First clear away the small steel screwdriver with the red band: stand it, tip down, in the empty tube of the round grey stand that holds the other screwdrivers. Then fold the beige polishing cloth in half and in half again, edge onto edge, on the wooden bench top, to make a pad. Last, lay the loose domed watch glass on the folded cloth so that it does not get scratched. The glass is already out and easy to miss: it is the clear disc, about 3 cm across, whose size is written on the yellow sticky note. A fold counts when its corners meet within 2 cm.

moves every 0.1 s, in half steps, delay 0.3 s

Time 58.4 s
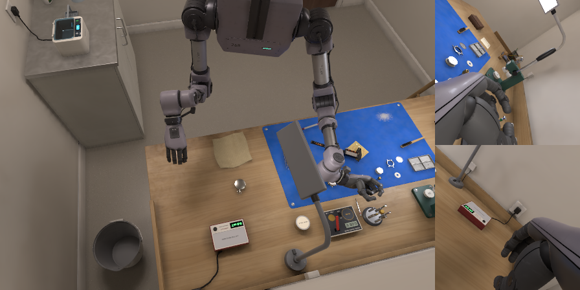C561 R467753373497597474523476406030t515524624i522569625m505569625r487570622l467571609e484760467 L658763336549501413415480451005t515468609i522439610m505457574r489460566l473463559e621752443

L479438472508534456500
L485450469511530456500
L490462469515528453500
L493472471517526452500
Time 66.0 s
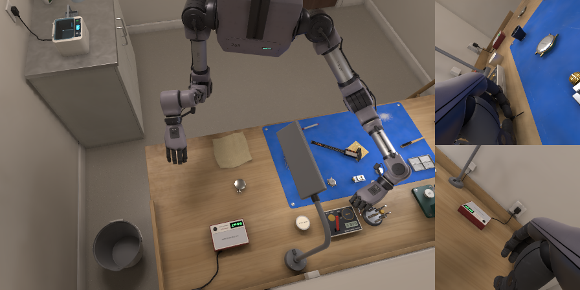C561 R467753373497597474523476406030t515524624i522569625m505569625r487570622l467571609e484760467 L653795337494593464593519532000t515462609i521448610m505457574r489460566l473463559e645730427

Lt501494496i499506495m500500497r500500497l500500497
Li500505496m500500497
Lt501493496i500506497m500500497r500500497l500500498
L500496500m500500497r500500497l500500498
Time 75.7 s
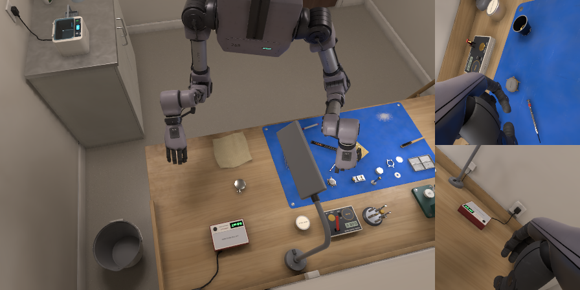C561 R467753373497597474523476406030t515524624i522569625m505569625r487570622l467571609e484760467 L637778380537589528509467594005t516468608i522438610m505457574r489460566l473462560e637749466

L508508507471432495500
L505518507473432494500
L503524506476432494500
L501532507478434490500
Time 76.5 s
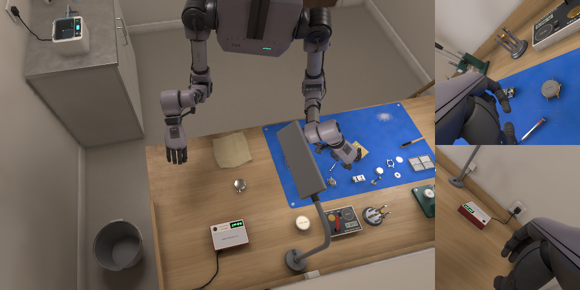C561 R467753373497597474523476406030t515524624i522569625m505569625r487570622l467571609e484760467 L638782382519597517421505560005t516468608i522438610m505457574r489460566l473462560e613759468

hold
hold
hold
hold
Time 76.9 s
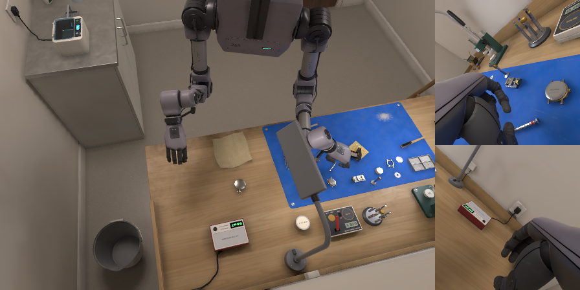C561 R467753373497597474523476406030t515524624i522569625m505569625r487570622l467571609e484760467 L636787383521597513408515538005t516468608i522438610m505457574r489460566l473462560e604761466

L500502500
L502506501
L502510501
L502512501
L500512500
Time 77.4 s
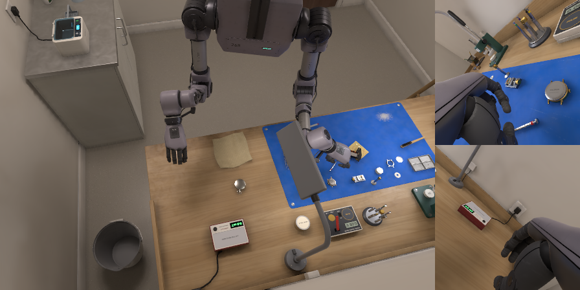C561 R467753373497597474523476406030t515524624i522569625m505569625r487570622l467571609e484760467 L636787383521597513409515538005t516468608i522438610m505457574r489460566l473462560e604761466

L500512500
L500512500
L500512500
L500512500
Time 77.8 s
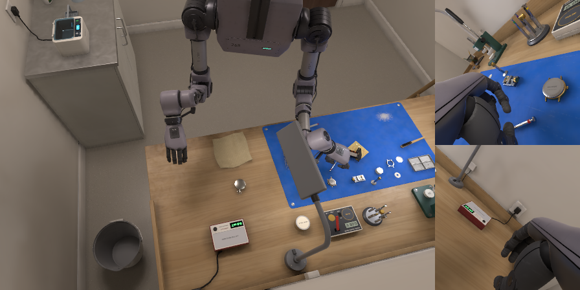C561 R467753373497597474523476406030t515524624i522569625m505569625r487570622l467571609e484760467 L637789383521597513409515538005t516468608i522438610m505457574r489460566l473462560e604761467

L500512500
L499510502
L500508500
L500508500
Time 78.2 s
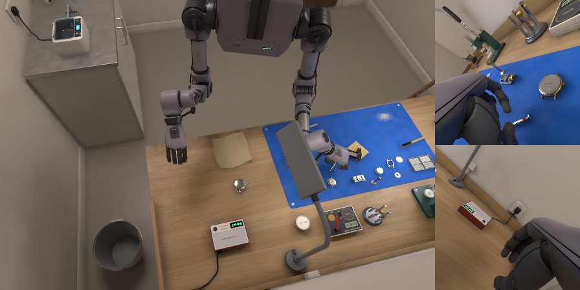C561 R467753373497597474523476406030t515524624i522569625m505569625r487570622l467571609e484760467 L637792383521597513409515538005t516468608i522438610m505457574r489460566l473462560e604761467

L500508500
L500508500
L500508500
L500506500
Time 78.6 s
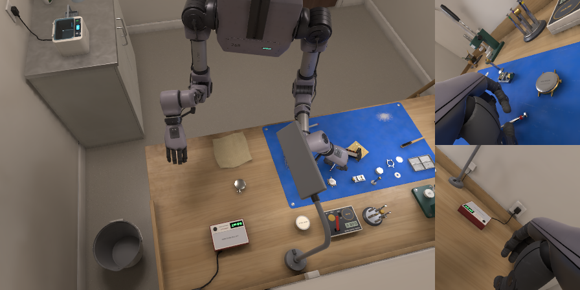C561 R467753373497597474523476406030t515524624i522569625m505569625r487570622l467571609e484760467 L637794383521597513409515538005t516468608i522438610m505457574r489460566l473462560e604761468

L500506500
L500500500
hold
hold
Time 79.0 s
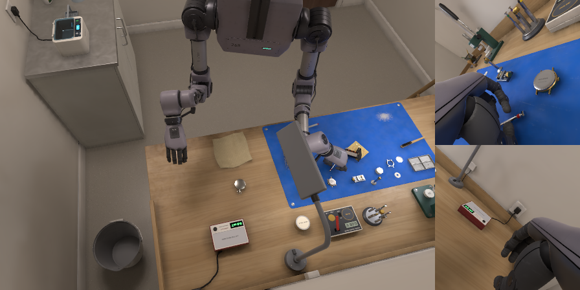C561 R467753373497597474523476406030t515524624i522569625m505569625r487570622l467571609e484760467 L637795383521597513409515538005t515468608i522438610m505457574r489460566l473462560e603761468

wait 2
Lt500501500
Lt500499500i500503499
Lt500496500i500506499
hold
Lt500496500i500505500
Lt500497500i500504500
Lt500497500i500504500
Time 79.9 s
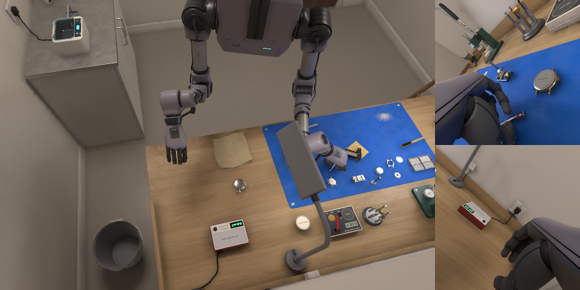C561 R467753373497597474523476406030t515524624i522569625m505569625r487570622l467571609e484760467 L637795383521597513409515538001t516466608i522442609m505457574r489460566l473462560e603761468

Lt500497500i500505500
Lt500500499i500501500
L500502500t501498498i500502498m500500499r500500499l500500499
Lt501495497i500504496m500500497r500500497l500500497
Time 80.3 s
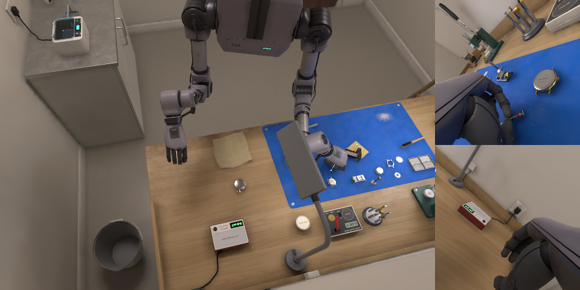C561 R467753373497597474523476406030t515524624i522569625m505569625r487570622l467571609e484760467 L637795383521597513409515538000t516462608i521447609m505457574r489460566l473462560e603761468

hold
Lt501494498i500505498m500500497r500500497
Lm500500497r500500497l500500498
L500498500m500500497l500500498
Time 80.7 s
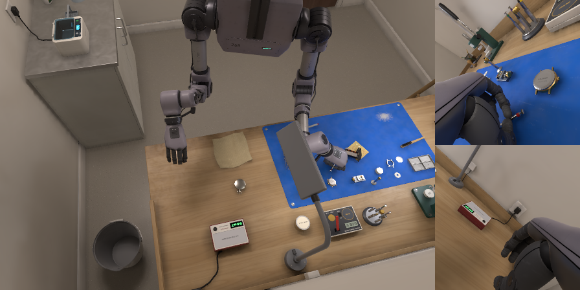C561 R467753373497597474523476406030t515524624i522569625m505569625r487570622l467571609e484760467 L637795383521597513409515538000t516462608i521448609m505457572r489460564l473462558e603761468

L500494500i500505497m500500497r500500497l500500498
L500488500m500500497r500499497l500500498
L500484500
L502482501i500506496m500500497r500499498l500499498
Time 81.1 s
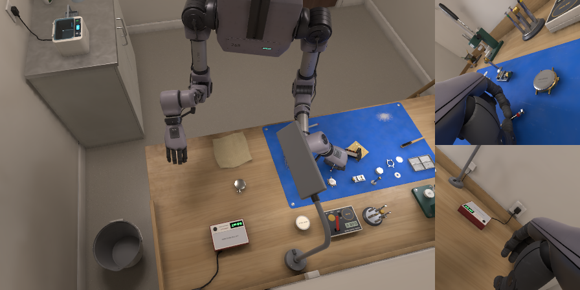C561 R467753373497597474523476406030t515524624i522569625m505569625r487570622l467571609e484760467 L637795383521597513409515538000t516462608i521448610m505457569r489460560l473462555e603761468

L502478501
L500476500
L500474500m500499498r500499499l500499498
L500474500
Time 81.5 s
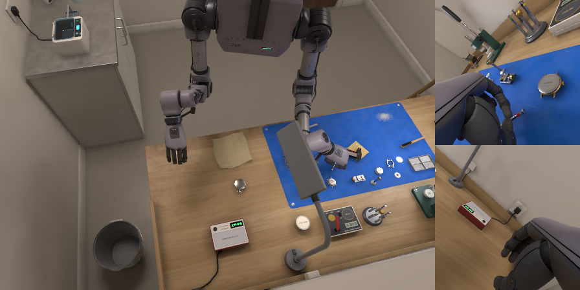C561 R467753373497597474523476406030t515524624i522569625m505569625r487570622l467571609e484760467 L637792383521597513409515538000t516462608i521448609m505456565r488459557l473462553e604761467

L500476500
L500480500
hold
L500496500
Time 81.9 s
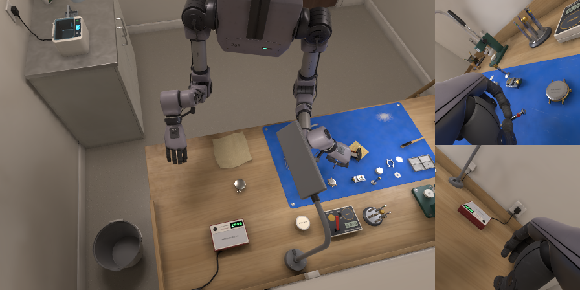C561 R467753373497597474523476406030t515524624i522569625m505569625r487570622l467571609e484760467 L637786384521597513409515538000t516462609i521448609m505456563r488458556l472461551e605761467

hold
hold
L499484502494500499500
L499466502487504499500
L500458496483512502500
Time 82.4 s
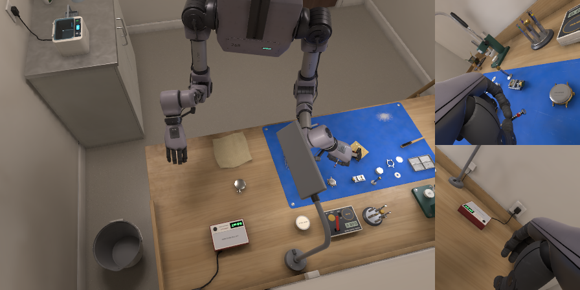C561 R467753373497597474523476406030t515524624i522569625m505569625r487570622l467571609e484760467 L637784384521597513409515538000t516462609i521448609m505455563r488458556l472461551e605761466

L502458485482522504500
L503462470482532504500
L505464457481542501500
L510464453484550496500
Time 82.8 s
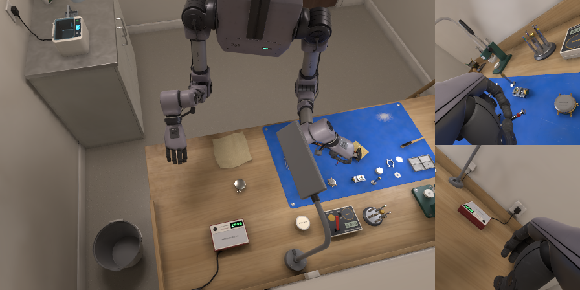C561 R467753373497597474523476406030t515524624i522569625m505569625r487570622l467571609e484760467 L637777382521598503411518542000t516462609i521448609m505455563r488458556l472461551e607760468

L512462454486552492500
L512462454487554490500
L512462454491556488500
L511464456494558485500
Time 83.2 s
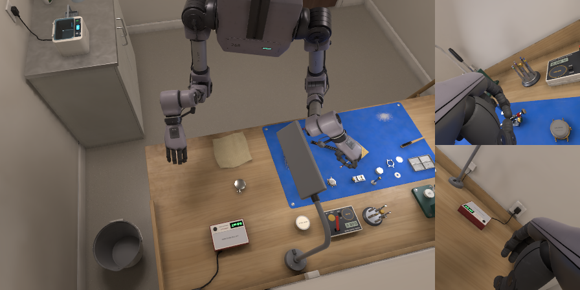C561 R467753373497597474523476406030t515524624i522569625m505569625r487570622l467571609e484760467 L638769373520597485428525565000t516462609i521448609m505455563r488458556l472461551e618757473

L507464454496556486500
L502464451498556487500
L501462448498556487500
L503460445499558490500
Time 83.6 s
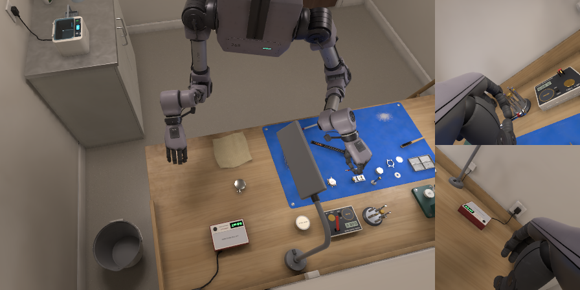C561 R467753373497597474523476406030t515524624i522569625m505569625r487570622l467571609e484760467 L640761363520594471463534586000t516462609i521448609m505455563r488458556l472461551e640747475

L508458440497558496500
L520452435493552505500
L531450435490546515500
L536450442483534527500
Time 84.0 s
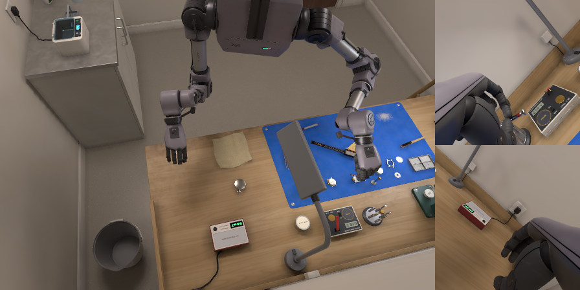C561 R467753373497597474523476406030t515524624i522569625m505569625r487570622l467571609e484760467 L640753351514592463504537593000t516462609i521448609m505455563r488458556l472461551e662726469

L537454454476518539500
L535462467471508548500
L526466478468500549500
L517476486474494538500
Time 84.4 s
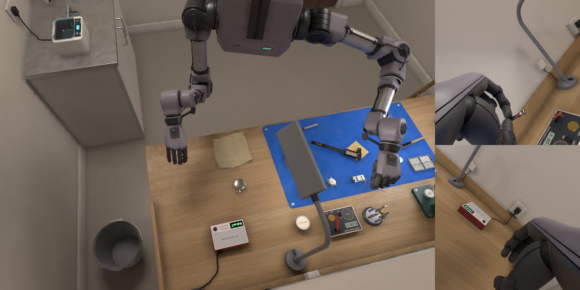C561 R467753373497597474523476406030t515524624i522569625m505569625r487570622l467571609e484760467 L645743338489588454524548584000t516462609i521448609m505455563r488458556l472461551e674700460

L508488493484494525500
L502494497491496516500
L504494497492498514500
L504494497490498513500e487530502
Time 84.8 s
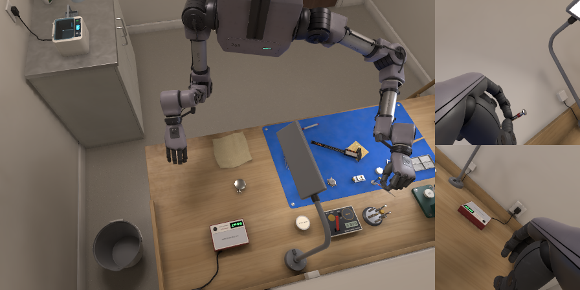C561 R467753373497597474523476406030t515524624i522569625m505569625r487570622l467571609e484760467 L649736334465570438506568573000t516462609i521448609m505455563r488458556l472461551e673704460

L502494497491498511500
L501494498491498511500e496508500
L503492499490496515500e511480497
L505488498484492525500e504492500
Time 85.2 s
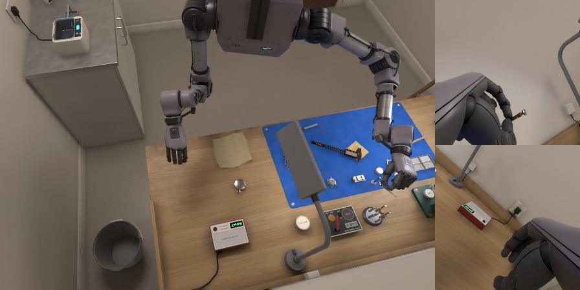C561 R467753373497597474523476406030t515524624i522569625m505569625r487570622l467571609e484760467 L649734333459562433498572569000t516462609i521448609m505455563r488458556l472461551e671710461

L505484498477488538500e489534503
L505482498472486546500
L504484500471484548500
L506484501470484545500t501493496i500505497r500499499l500499500
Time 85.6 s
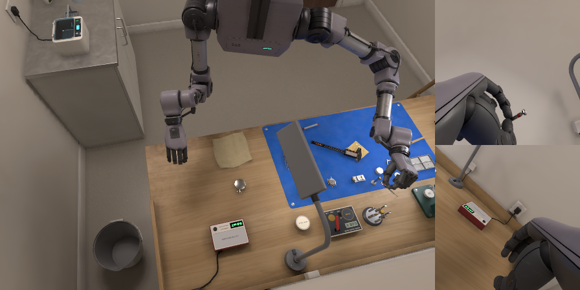C561 R467753373497597474523476406030t515524624i522569625m505569625r487570622l467571609e484760467 L650731332453548426484578561000t515462609i521448609m505455563r488458556l472461551e671710461

L508486502470482545500
L508492502472480546500
L509494505474480547500
L509500505477478546500
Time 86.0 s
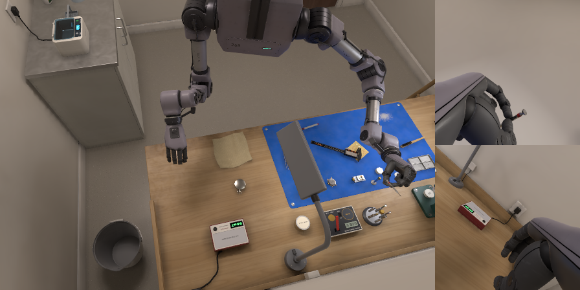C561 R467753373497597474523476406030t515524624i522569625m505569625r487570622l467571609e484760467 L651726332452514414451578540000t515462609i521448609m505455563r488457556l472460551e664723462

L510504506476476548500
L510512508478476547500
L511520509483474548500
L513528510485472549500
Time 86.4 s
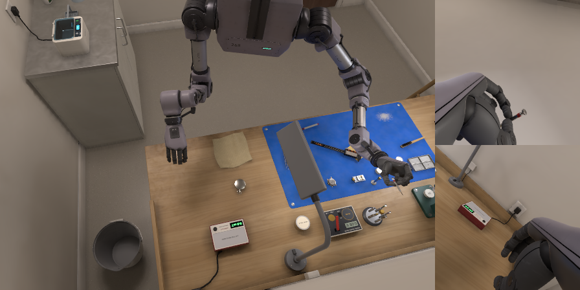C561 R467753373497597474523476406030t515524624i522569625m505569625r487570622l467571609e484760467 L654724333467482407422560516000t515462609i521448609m505455563r488457555l472460551e654735461

L515536510487470548500
L516548513493468549500
L516558516500468546500
L518570521505466544500
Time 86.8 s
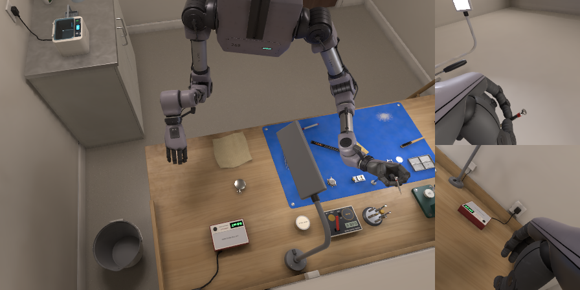C561 R467753373497597474523476406030t515524624i522569625m505569625r487570622l467571609e484760467 L658728335495463407405530493000t515462609i521448609m505455563r488457555l472460551e642745457

L518578526508466543500
L514580528512466541500
L513578530515470536500
L510566528516476529500
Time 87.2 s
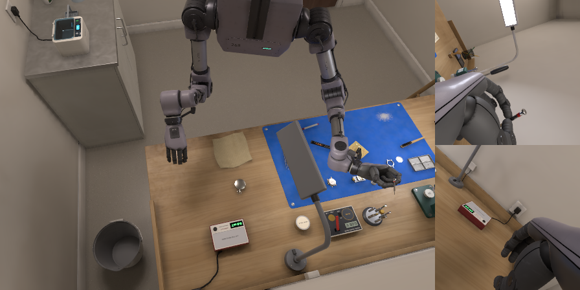C561 R467753373497597474523476406030t515524624i522569625m505569625r487570622l467571609e484760467 L663742339530467410405497469000t515462609i521448609m505455563r488457555l472460551e632750453

L508554527514480524500
L504540521511484517500
L501530514509488512500
L501516507
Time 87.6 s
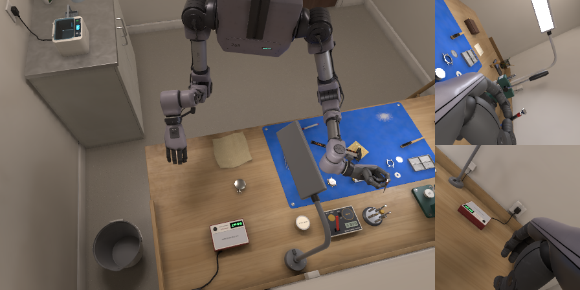C561 R467753373497597474523476406030t515524624i522569625m505569625r487570622l467571609e484760467 L666758346554487417416479450000t515462608i521448609m505455563r488457555l472460551e628752451

hold
hold
hold
L499500490505500503500
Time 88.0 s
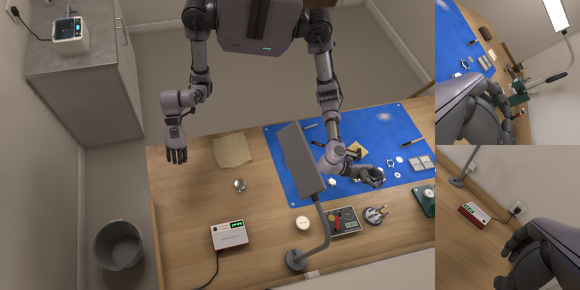C561 R467753373497597474523476406030t515524624i522569625m505569625r487570622l467571609e484760467 L667764349560495420422476443000t515462608i521448609m505455563r488457555l472460551e627752451

L496500479509500505500
L494498465512500507500
L494500458517500510500
L491498450521500512500
L491498447521500512500
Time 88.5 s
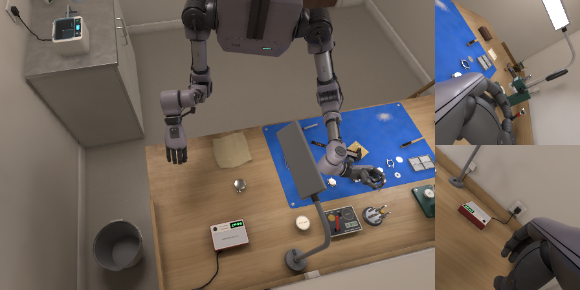C561 R467753373497597474523476406030t515524624i522569625m505569625r487570622l467571609e484760467 L666764347560499420422477442000t515462608i521448609m505455563r488457555l472460551e627752449

L490504451517500510500
L492512461513500505500
L495516477
L495516488502500501500
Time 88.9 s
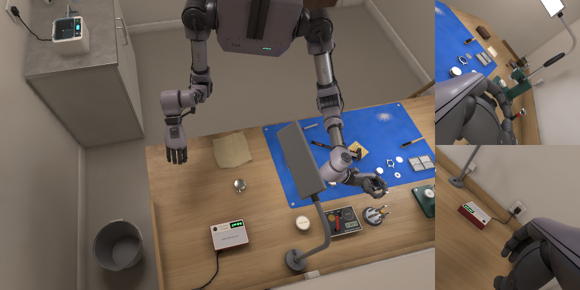C561 R467753373497597474523476406030t515524624i522569625m505569625r487570622l467571609e484760467 L665764337560514421424479439000t515462608i521448609m505455563r488457555l472460551e624749438

L497512496
hold
hold
hold
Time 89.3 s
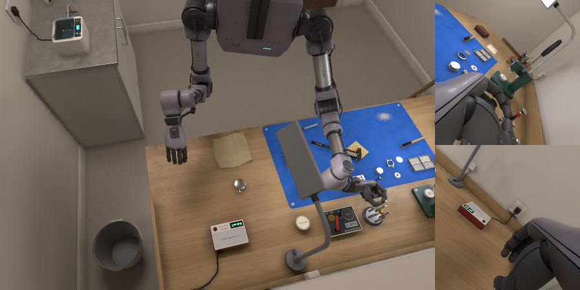C561 R467753373497597474523476406030t515524624i522569625m505569625r487570622l467571609e484760467 L663767331559520422424481437000t515462608i521448609m505455563r488457555l472460551e620748432

L500502500
L500504500
L500506500
L500506500
L500506500
L500504500
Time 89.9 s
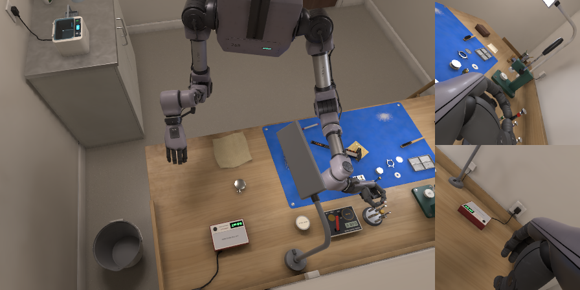C561 R467753373497597474523476406030t515524624i522569625m505569625r487570622l467571609e484760467 L663768331559520422424481437000t515462608i521448609m505455563r488457555l472460551e620748432

L500504500
L500504500
L500504500
L500504500
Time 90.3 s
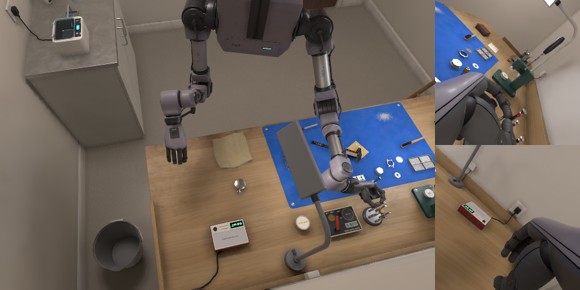C561 R467753373497597474523476406030t515524624i522569625m505569625r487570622l467571609e484760467 L663770331559520422424481437000t515462608i521448609m505455563r488457555l472460551e619748432

L500506500
L500508500
L500510500
L500510500
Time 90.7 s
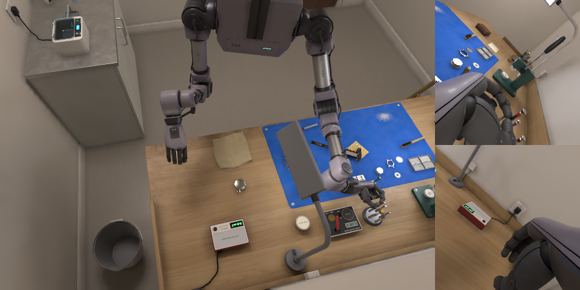C561 R467753373497597474523476406030t515524624i522569625m505569625r487570622l467571609e484760467 L663771331559520422424481437000t515462608i521448609m505455563r488457555l472460551e619748432

L500510500
L500508500
L500508500
L500506500
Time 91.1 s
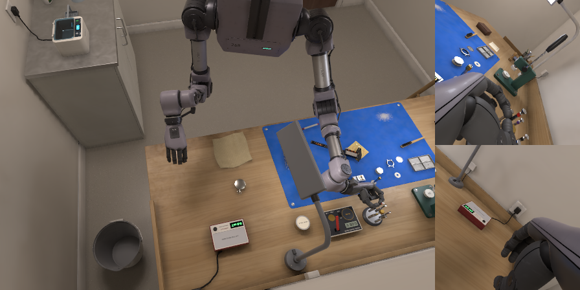C561 R467753373497597474523476406030t515524624i522569625m505569625r487570622l467571609e484760467 L663772331559520422424481437000t515462608i521448609m505455563r488457555l472460551e619748431

L500506500
L500504500
L500504500
hold
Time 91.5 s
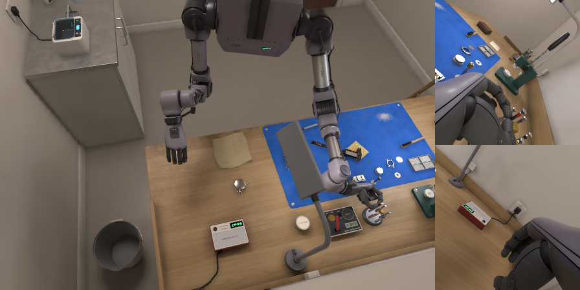C561 R467753373497597474523476406030t515524624i522569625m505569625r487570622l467571609e484760467 L663774331559520422424481437000t515462608i521448609m505455563r488457555l472460551e618748431

L500502500
L500504500
hold
L500504500
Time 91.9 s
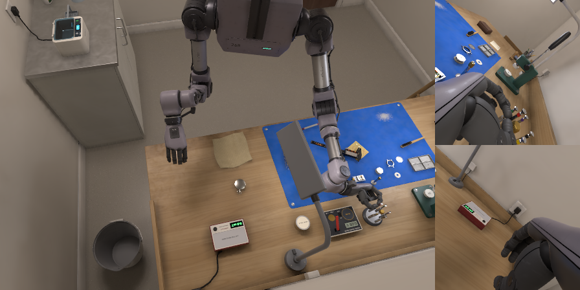C561 R467753373497597474523476406030t515524624i522569625m505569625r487570622l467571609e484760467 L663775331559520422424481437000t515462608i521448609m505455563r488457555l472460551e618748431

L500506500
L500506500
L500506500
L500506500
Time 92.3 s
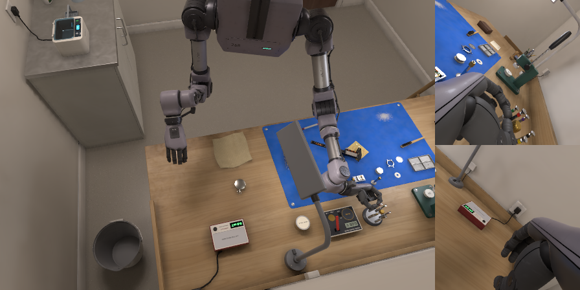C561 R467753373497597474523476406030t515524624i522569625m505569625r487570622l467571609e484760467 L663776331559520422424481437000t515462608i521448609m505455563r488457555l472460551e618748431

hold
L500502500
hold
hold
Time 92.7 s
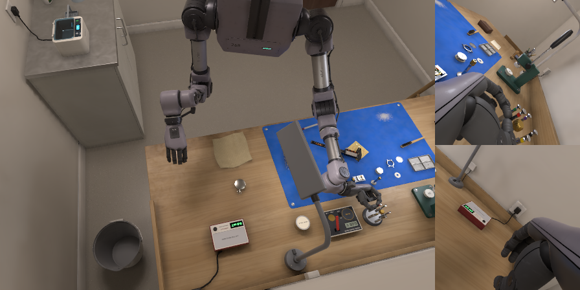C561 R467753373497597474523476406030t515524624i522569625m505569625r487570622l467571609e484760467 L663777331559520422424481437000t515462608i521448609m505455563r488457555l472460551e617748431

Lt501495497i499504498
Lt501498499i500501499
Lt500501500i500499500
hold
Lt500502500i500499500
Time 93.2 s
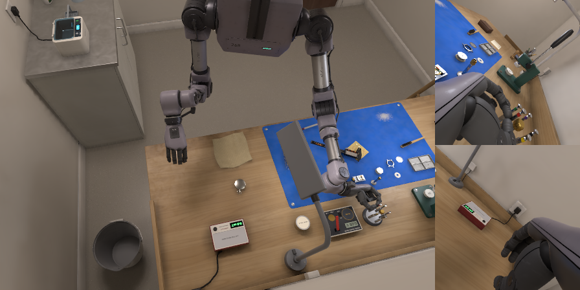C561 R467753373497597474523476406030t515524624i522569625m505569625r487570622l467571609e484760467 L663777330559520422424481437000t515462608i521448609m505455563r488457555l472460551e617748431

Lt500504500i500495500m500501504r500502503l500501503
Lt500505500i501493500m500500506r500501505l501502505
Lt500503500m500500507r500501505l501502506
Lt500501500m500500506r500501506l500501505
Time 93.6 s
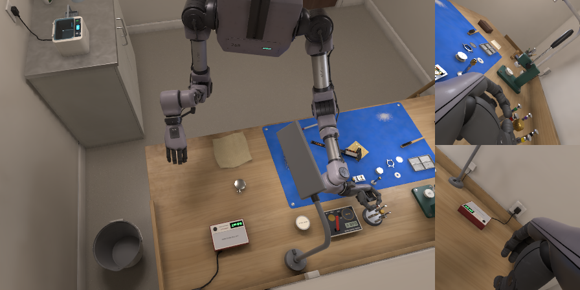C561 R467753373497597474523476406030t515524624i522569625m505569625r487570622l467571609e484760467 L663777331559520422424481437000t515463608i521447609m505455563r488457555l472460551e617748431

Lm500501505r500501505
Lr500501504l500500502
Lm500500502r500501503
hold
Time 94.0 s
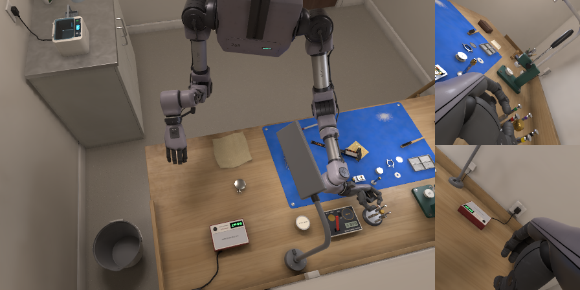C561 R467753373497597474523476406030t515524624i522569625m505569625r487570622l467571609e484760467 L663777331559520422424481437004t515467608i522440609m505456571r489459562l473462558e617748431

hold
L492496514
L484490528
L480478537
L476462535500502500500
